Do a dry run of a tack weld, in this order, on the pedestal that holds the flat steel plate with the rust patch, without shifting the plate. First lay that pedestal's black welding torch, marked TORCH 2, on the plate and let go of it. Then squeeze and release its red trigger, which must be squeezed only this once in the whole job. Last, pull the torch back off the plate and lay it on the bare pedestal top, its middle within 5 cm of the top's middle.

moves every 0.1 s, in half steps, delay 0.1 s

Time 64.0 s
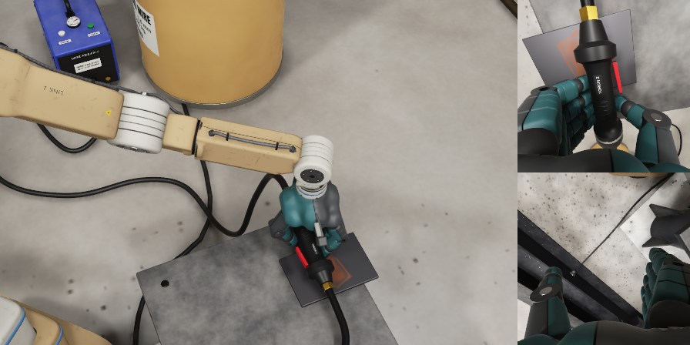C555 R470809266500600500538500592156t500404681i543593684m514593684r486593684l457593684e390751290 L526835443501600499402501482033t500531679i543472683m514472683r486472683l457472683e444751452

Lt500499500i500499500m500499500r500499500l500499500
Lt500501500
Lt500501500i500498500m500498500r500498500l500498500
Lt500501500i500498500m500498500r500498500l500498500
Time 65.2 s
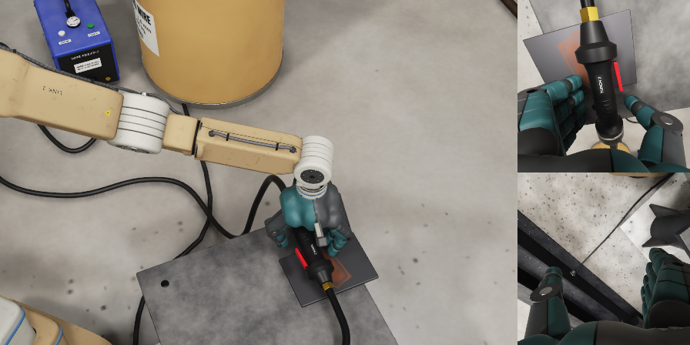C555 R470810266500600500538500592156t500404681i543593684m514593684r486593684l457593684e390751290 L526835443501600499402501482077t500554680i543451684m514451684r486451684l457451684e444750452

L499486486500490500500
L503484473502484500500
L504484465502480500500
L504488465500480500500
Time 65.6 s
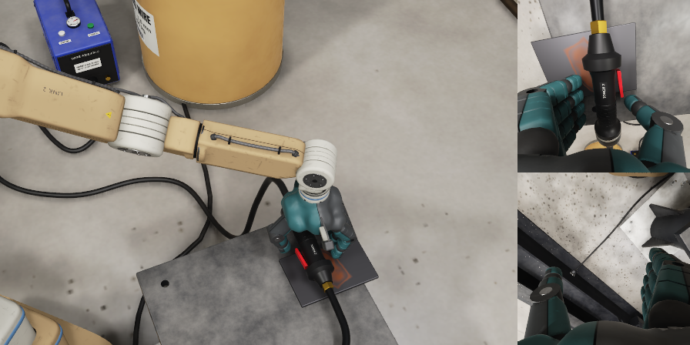C555 R470809266500600500538500592156t500404681i543593684m514593684r486593684l457593684e390751290 L527833439501600500404501473077t500554680i543450684m514450684r486450684l457450684e445750450

L503494471500482500500
L499496482500488500500
L494494491500494500500
hold
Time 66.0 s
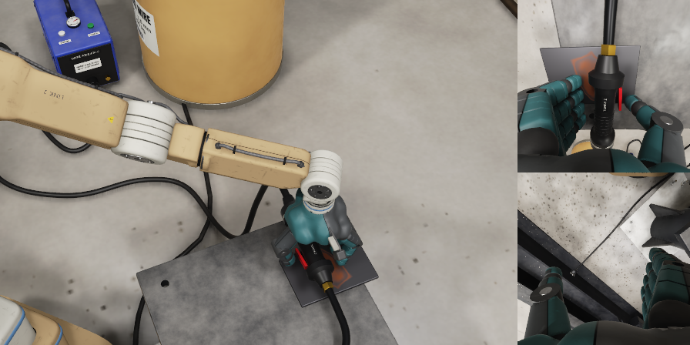C555 R470810266500600500538500592156t500404681i543593684m514593684r486593684l457593684e390751290 L529833434500600500407500462078t500554680i543450684m514450684r486450684l457450684e447747445

hold
hold
Lt500494500i500506500m500506500r500506500l500506500
Lt500489500i500511500m500511500r500511500l500511500
Lt500488500i500512500m500512500r500512500l500512500
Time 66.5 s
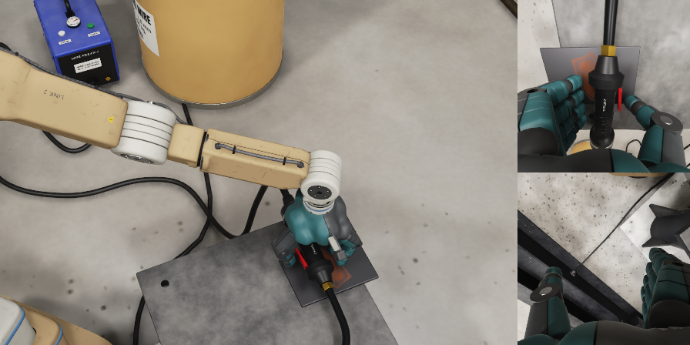C555 R470810266500600500538500592156t500404681i543593684m514593684r486593684l457593684e390751290 L529833434500600500407500462073t500552680i543453684m514453684r486453684l457453684e447748445

Lt500488500i500512500m500512500r500512500l500512500
Lt500488500i500505500m500505500r500505500l500505500
Lt500502500i500505500m500505500r500505500l500505500
Lt500496499m500502499r500502499l500502499
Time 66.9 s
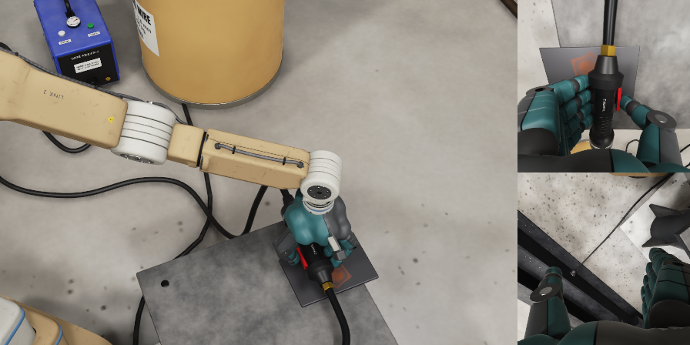C555 R470809266500600500538500592156t500404681i543593684m514593684r486593684l457593684e390751290 L528833434500600500408500462051t500541680i543464684m514464684r486464684l457464684e447748445

Lt500485496i500507498m500507498r500507498l500507498
Lt500472492i500510497m500511497r500511497l500511497
Lt500471491i500512497m500512497r500512497l500512497
Lt500473491i500514497m500513497r500513497l500513497
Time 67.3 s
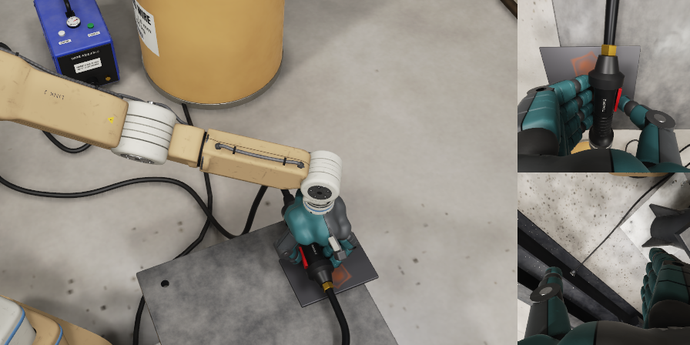C555 R470809266500600500538500592156t500404681i543593684m514593684r486593684l457593684e390751290 L528833434500600500408500461043t500537679i543467683m514467683r486467683l457467683e447748444

Lt500475492
Lt500476493i500513497
Lm500511497r500511497
Lt500477494i500512498m500511498r500511498l500512498
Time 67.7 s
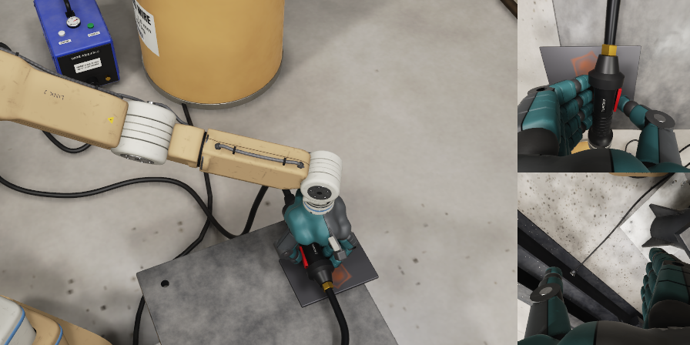C555 R470809266500600500538500592156t500404681i543593684m514593684r486593684l457593684e390751290 L529833434500600500408501461042t500536679i543468683m514468683r486468683l457468683e447748444

Lt500478494
Lt500483496i500509498m500508498r500508498l500508498
Lt500494499i500503499m500503499r500503499l500503499
Lt500500499i500499500m500499500r500499500l500499500
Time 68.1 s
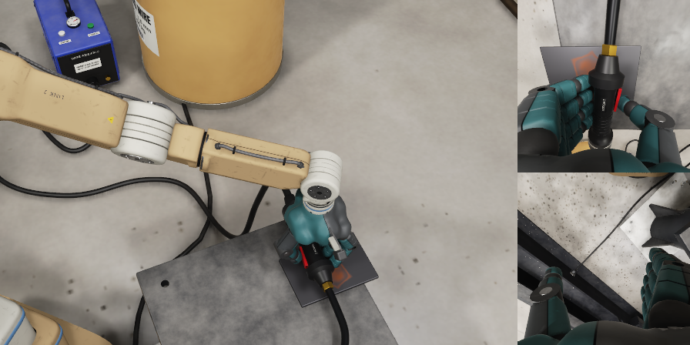C555 R470809266500600500538500592156t500404681i543593684m514593684r486593684l457593684e390751290 L529833434501600500408501461043t500537679i543468683m514468683r486468683l457468683e447748445

Lt500501500i500499500m500499500r500499500l500499500
Lt500501500i500498500m500498500r500498500l500498500
Lt500501499i500498499m500498499r500498499l500498499
Lt500504500i500493500m500493500r500493500l500493500
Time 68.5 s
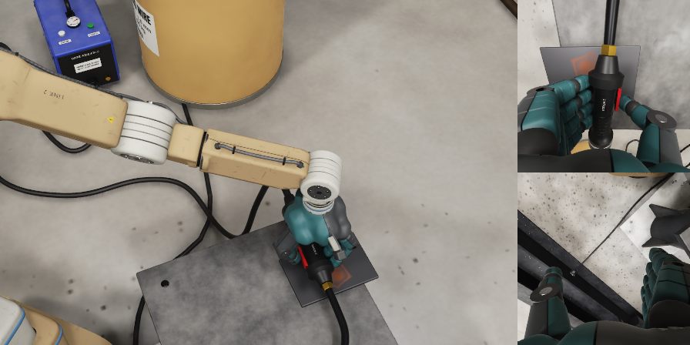C555 R470809266500600500538500592156t500404681i543593684m514593684r486593684l457593684e390751290 L528833434501600500408501462049t500541680i543465684m514465684r486465684l457465684e447748445

Lt500511500i500486500m500488500r500488500l500488500
Lt500516500i500484500m500486500r500486500l500486500
Lt500516500i500489500
Lt500506501i500495500
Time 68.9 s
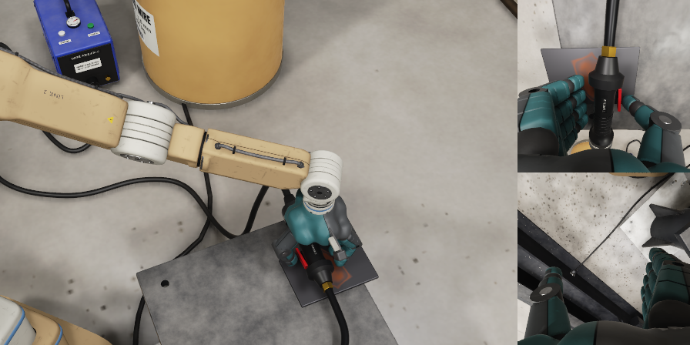C555 R470809266500600500538500592156t500404681i543593684m514593684r486593684l457593684e390751290 L529833434501600500407501462073t500551680i543452683m514452683r486452683l457452683e447748444

Lt500500501
L492494501500502500500
L492494510500506500500
L488496523500512500500
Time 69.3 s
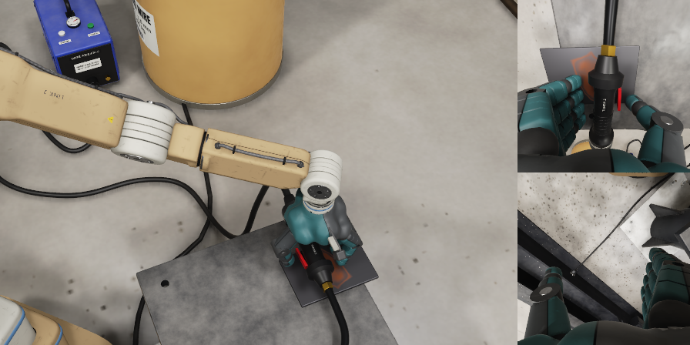C555 R470809266500600500538500592156t500404681i543593684m514593684r486593684l457593684e390751290 L528833434500600500407500463079t500555680i543450683m514450683r486450683l457450683e447748445

L486496533500518500500
L487498537500520500500
L489500530500516498500
L491502518500510498500
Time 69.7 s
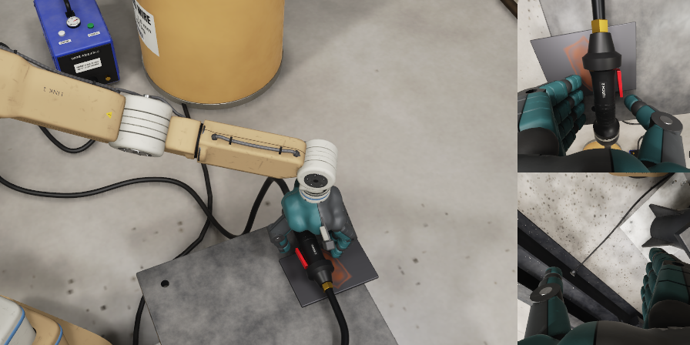C555 R470809266500600500538500592156t500404681i543593684m514593684r486593684l457593684e390751290 L527834441500600500403500476078t500554680i543450683m514450683r486450683l457450683e445749449

L492500510
hold
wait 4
L496492499
hold
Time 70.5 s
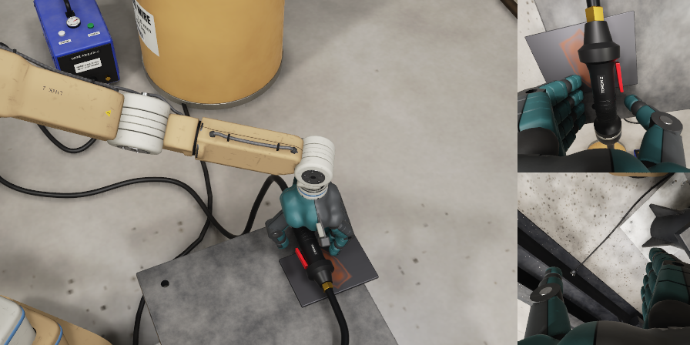C555 R470809266500600500538500592156t500404681i543593684m514593684r486593684l457593684e390751290 L526835443501600500402501479078t500554680i543450683m514450683r486450683l457450683e444750451

hold
hold
Lt500495500i500506500m500506500r500506500l500506500
L494494499t500489500i500511500m500511500r500511500l500511500
Lt500488500i500512500m500512500r500512500l500512500
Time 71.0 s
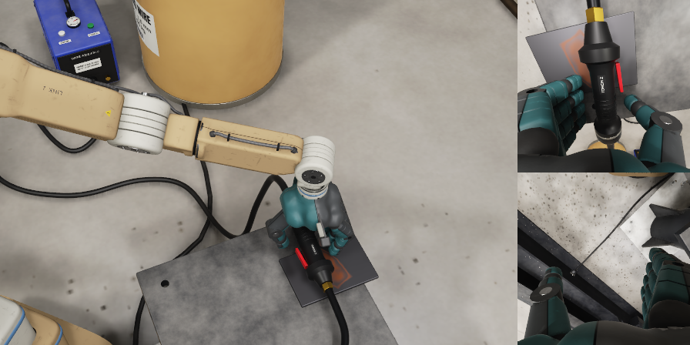C555 R470809266500600500538500592156t500404681i543593684m514593684r486593684l457593684e390751290 L526834443501600500402501479074t500552681i543453683m514453683r486453683l457453683e444750451

Lt500488500i500512500m500512500r500512500l500512500
Lt500488500i500512500m500512500r500512500l500512500
Lt500488500i500512500m500512500r500512500l500512500
Lt500487500i500512500m500512500r500512500l500512500
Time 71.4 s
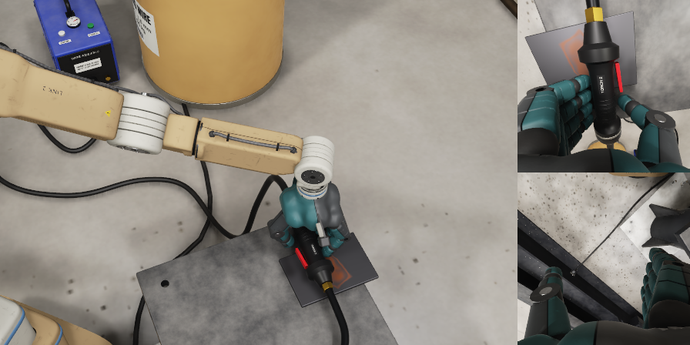C555 R470809266500600500538500592156t500404681i543593684m514593684r486593684l457593684e390751290 L526834443501600500402501479046t500539681i543468683m514468683r486468683l457468683e444750452

Lt500487500i500505500m500505500r500505500l500498500
Lt500500499i500498500m500505500r500505500
L496496499500502500500t500497498i500502499m500502499r500502499l500502499
L496496501t500486495i500508498m500507498r500507498l500508498
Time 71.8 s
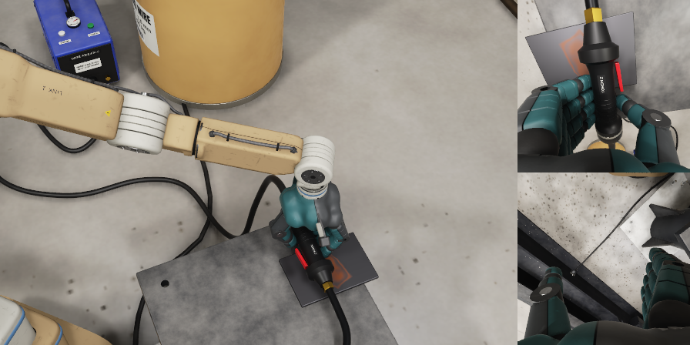C555 R470809266500600500538500592156t500404681i543593684m514593684r486593684l457593684e390751290 L526834443501600500402501479039t500536681i543471684m514471684r486471684l457471684e444750452

Lt500474492i500512497m500512497r500512497l500512497
Lt500467488i500515496m500515496r500515496l500515496
hold
Lt500468488
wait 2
L494484501
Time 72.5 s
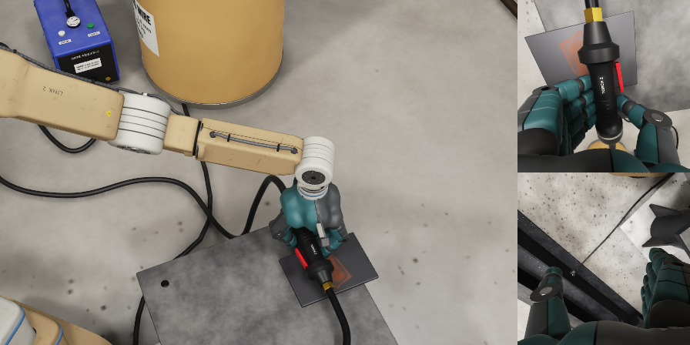C555 R470809266500600500538500592156t500404681i543593684m514593684r486593684l457593684e390751290 L526835443501600500402501479035t500534680i543473684m514473684r486473684l457473684e444750451

L494476501
L498466498
L499460496
L497466496
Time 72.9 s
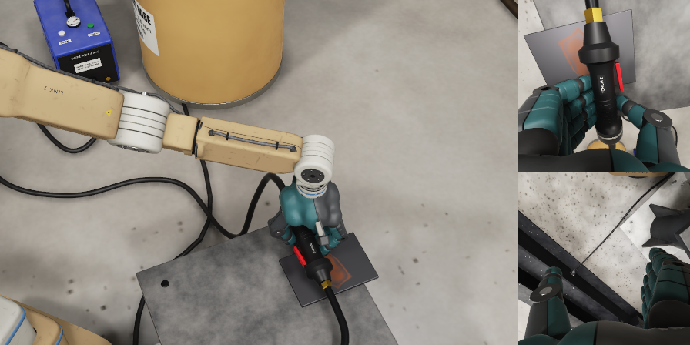C555 R470809266500600500538500592156t500404681i543593684m514593684r486593684l457593684e390751290 L526833444500600500402500479035t500534680i543473684m514473684r486473684l457473684e443751453

L498470498
hold
L500480498
hold
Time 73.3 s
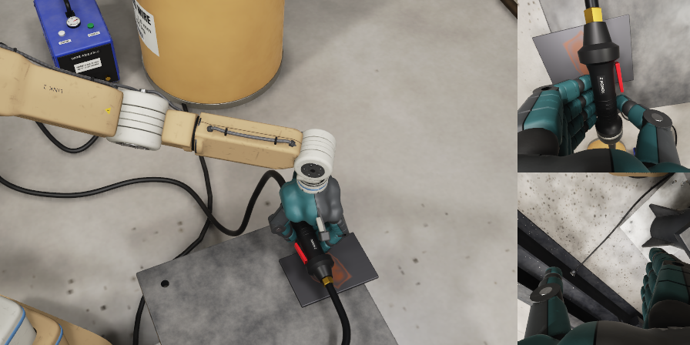C555 R470809266500600500538500592156t500404681i543593684m514593684r486593684l457593684e390751290 L526830443501600500402501479035t500534680i543473684m514473684r486473684l457473684e443751454

hold
R496496501 L482484489
L461484479500504500500
L439488467500508500500
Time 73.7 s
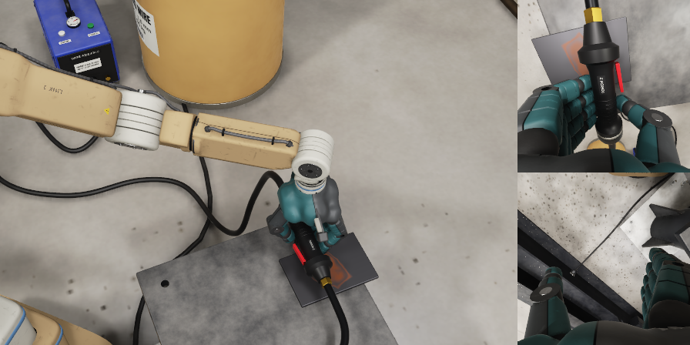C555 R470809266500600500538500592156t500404681i543593684m514593684r486593684l457593684e390751290 L524829442501600500402501479035t500534680i543473684m514473684r486473684l457473684e442752455

L427488459500510500500
L422488456500510500500
L425488457500510500500
L439496467500510502500
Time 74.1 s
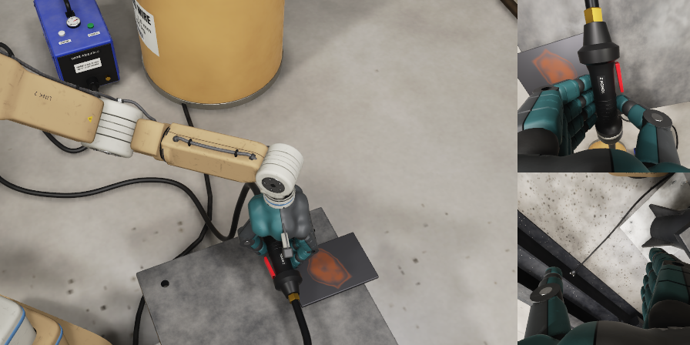C555 R470809266500600500538500592156t500404681i543593684m514593684r486593684l457593684e390751290 L508829433502600500401502486035t500534680i543473684m514473684r486473684l457473684e429763460

L459504477
L479510488
L491512494
L497508496
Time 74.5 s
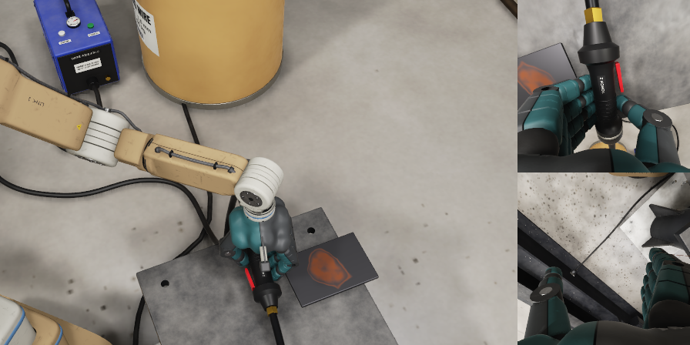C555 R470809266500600500538500592156t500404681i543593684m514593684r486593684l457593684e390751290 L501833429501600500401501489035t500534680i543473684m514473684r486473684l457473684e422769459

L497502496498502500500
L495496497
L496496499
Lt500469489i500514495m500515495l500514495
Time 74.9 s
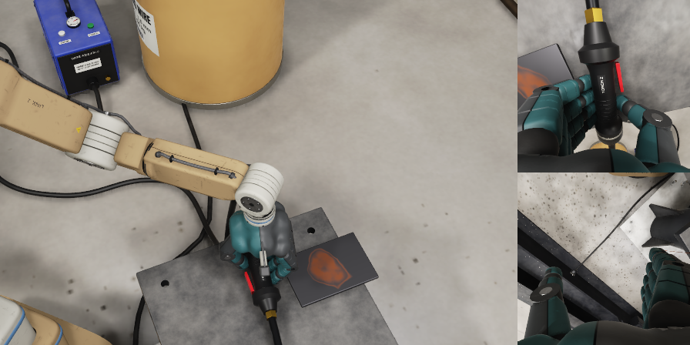C555 R470809266500600500538500592156t500404681i543593684m514593684r486593684l457593684e390751290 L501835429501600501401501490035t500534680i543473684m514473684r486473684l457473684e422769457

hold
hold
L498486500500500500500
hold
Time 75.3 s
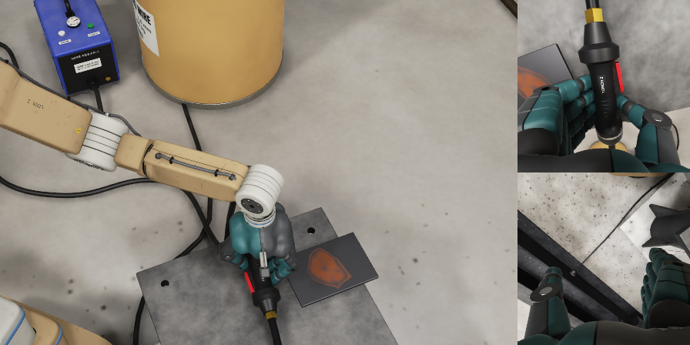C555 R470810266500600500538500592156t500404681i543593684m514593684r486593684l457593684e390751290 L501835429501600502401501490035t500534680i543473684m514473684r486473684l457473684e422770457

hold
hold
hold
hold
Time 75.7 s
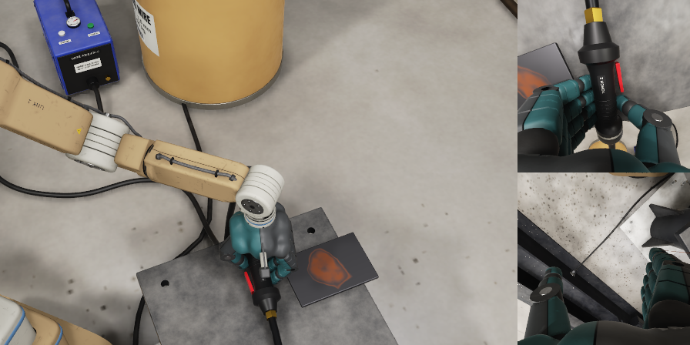C555 R470809266500600500538500592156t500404681i543593684m514593684r486593684l457593684e390751290 L501835429500600503401501490035t500534680i543473684m514473684r486473684l457473684e422770457

L498486498500500500500
hold
hold
hold
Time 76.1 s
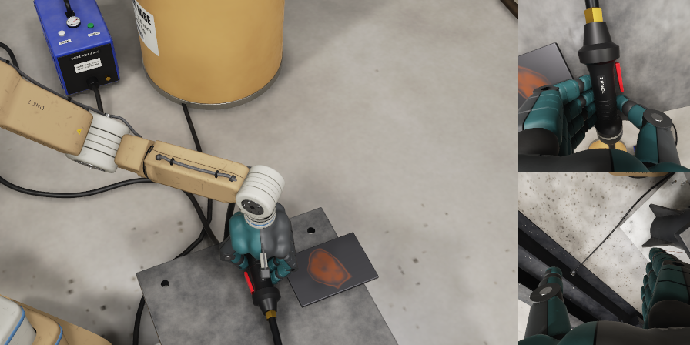C555 R470809266500600500538500592156t500404681i543593684m514593684r486593684l457593684e390751290 L500835429500600503401500489035t500534680i543473684m514473684r486473684l457473684e422770456

L498496500t500472491i500513496m500514495r500512496l500513496
Lt500487497i500506498m500506498r500506498l500506498
Lt500501500i500499500m500499500r500499500l500499500
Li500499500m500499500r500499500l500499500
Lt500501500i500499500m500499500r500499500l500498500
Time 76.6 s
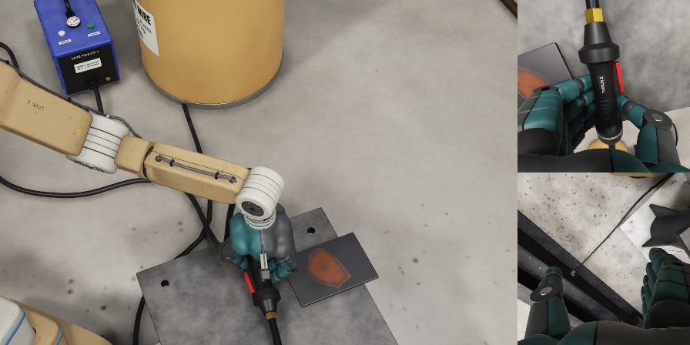C555 R470810266500600500538500592156t500404681i543593684m514593684r486593684l457593684e390751290 L501835429500600504401501490037t500536681i543472684m514472684r486472684l457472684e422770456

L496494501t500501500i500498500m500498500r500498500l500498500
Lt500503500i500496500m500497500r500497500l500496500
Lt500510499i500487499m500489499r500489499l500489499
Lt500513499i500486499m500488499r500488499l500488499
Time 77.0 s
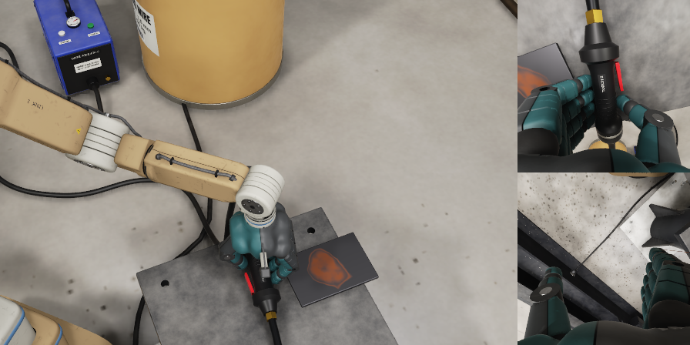C555 R470809266500600500538500592156t500404681i543593684m514593684r486593684l457593684e390751290 L501835429500600503401501490042t500538681i543469684m514469684r486469684l457469684e422769456

Lt500508499i500491499
Lt500502500i500496500
Li500499500m500499500r500499500l500499500
Lt500498500
L498486498496500499500
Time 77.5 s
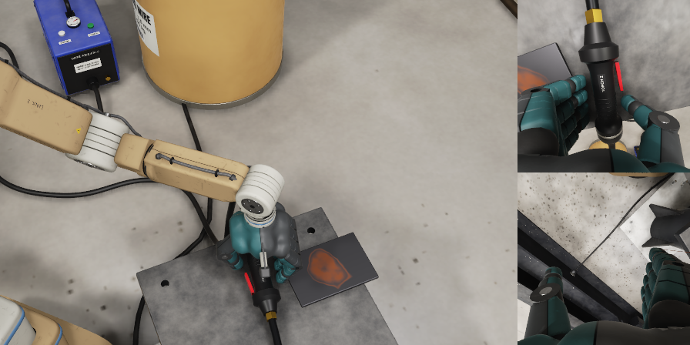C555 R470809266500600500538500592156t500404681i543593684m514593684r486593684l457593684e390751290 L501835429500600503401501490063t500547680i543458683m514458683r486458683l457458683e422769457

L498472498494500499500
L498452500
L498430500
L488410500
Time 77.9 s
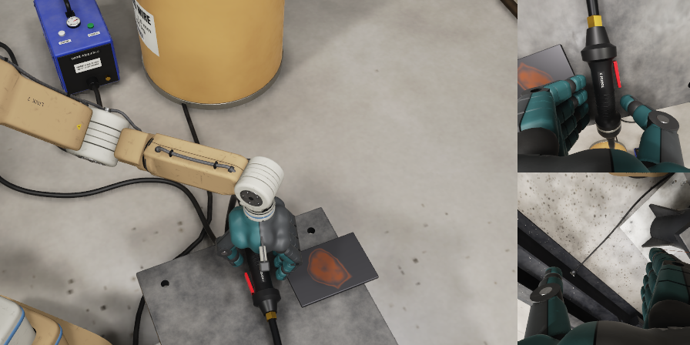C555 R470809266500600500538500592156t500404681i543593684m514593684r486593684l457593684e390751290 L500830429501600500401501490062t500546680i543458683m514458683r486458683l457458683e423768459

L475398499
L465408498
L463426499
L473456499
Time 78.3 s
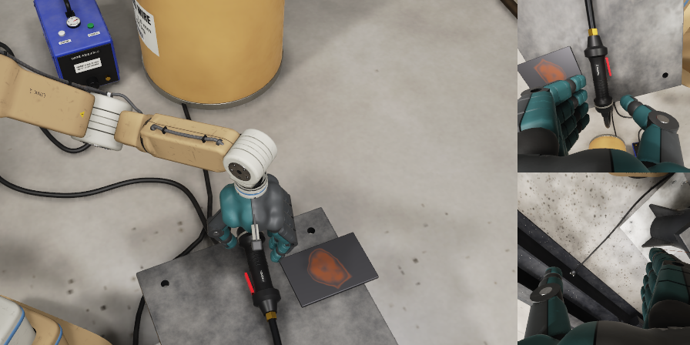C555 R470809266500600500538500592156t500404681i543593684m514593684r486593684l457593684e390751290 L496810429502600500401502490062t500546680i543458683m514458683r486458683l457458683e424765466

L488482500
L496496501500500502500
hold
hold
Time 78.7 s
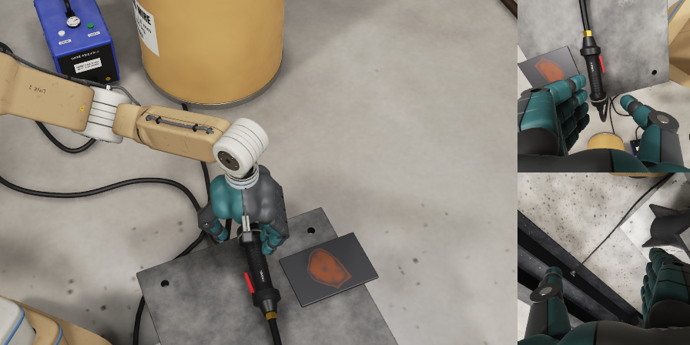C555 R470810266500600500538500592156t500404681i543593684m514593684r486593684l457593684e390751290 L493805429501600500401501490062t500546680i543458683m514458683r486458683l457458683e424764468

hold
hold
hold
hold
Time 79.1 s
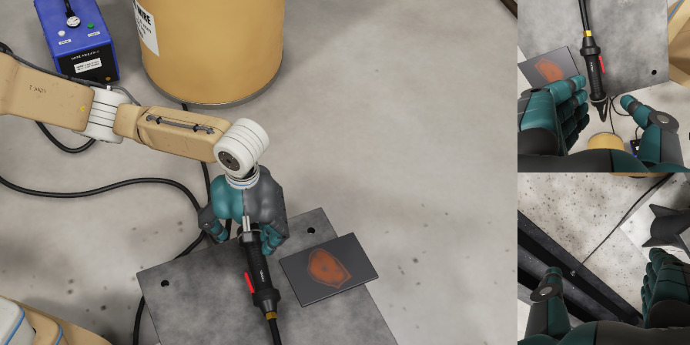C555 R470809266500600500538500592156t500404681i543593684m514593684r486593684l457593684e390751290 L493805429501600500401501490062t500546680i543458683m514458683r486458683l457458683e424764468

hold
hold
hold
hold
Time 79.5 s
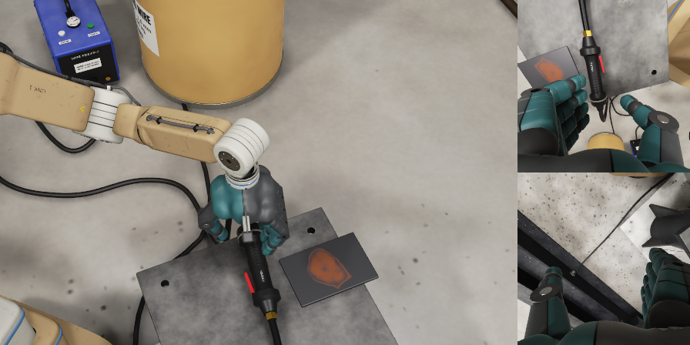C555 R470809266500600500538500592156t500404681i543593684m514593684r486593684l457593684e390751290 L493805429501600500401501490062t500546680i543458683m514458683r486458683l457458683e424764468

done
